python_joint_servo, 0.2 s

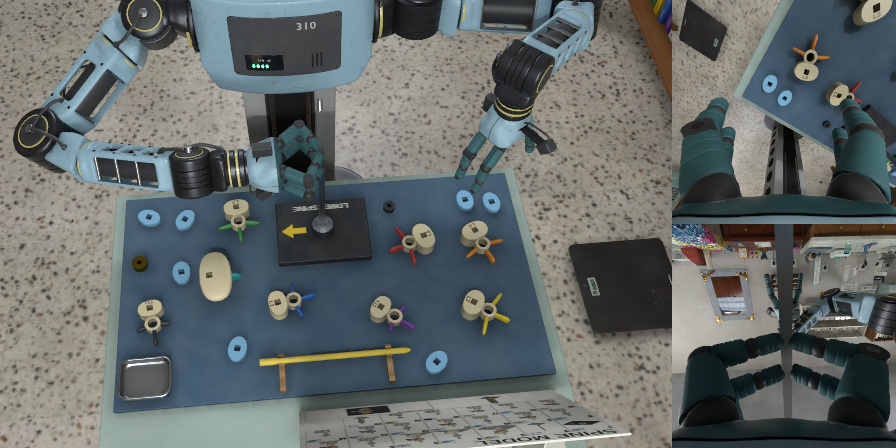R joints 54 48 -58 124 -47 30 34, 375 59 238, -5 100 0, -100 -5 2, 4, tips 19 -8 106, 19 12 107, -19 13 107, -19 -7 107. L joints 91 85 -66 123 -75 111 -14, 352 344 179, 0 0 -100, 57 -82 0, 112, tips 19 66 131, 19 -66 131, -19 -66 131, -19 66 131. Torso joints 615. Base. Camera 1106 1 1219, -53 5 -85, 8 100 1
right.servo_j([0.940, 0.830, -1.011, 2.158, -0.823, 0.528, 0.589])
right.gripper.move(0.004)
right.move_thumb(0.019, -0.008, 0.106)
right.move_index(0.019, 0.012, 0.107)
right.move_middle(-0.019, 0.013, 0.107)
right.move_ring(-0.019, -0.007, 0.107)
left.servo_j([1.597, 1.488, -1.156, 2.152, -1.316, 1.930, -0.248])
left.gripper.move(0.112)
left.move_thumb(0.019, 0.066, 0.131)
left.move_index(0.019, -0.066, 0.131)
left.move_middle(-0.019, -0.066, 0.131)
left.move_ring(-0.019, 0.066, 0.131)
torso.move(0.615)
base.move(0.000, 0.000, 0.000)

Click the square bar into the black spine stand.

right.servo_j([0.909, 0.831, -1.012, 2.157, -0.825, 0.530, 0.558])
right.gripper.move(0.000)
right.move_thumb(0.019, -0.001, 0.101)
right.move_index(0.019, -0.003, 0.094)
right.move_middle(-0.019, -0.002, 0.095)
right.move_ring(-0.019, 0.005, 0.097)
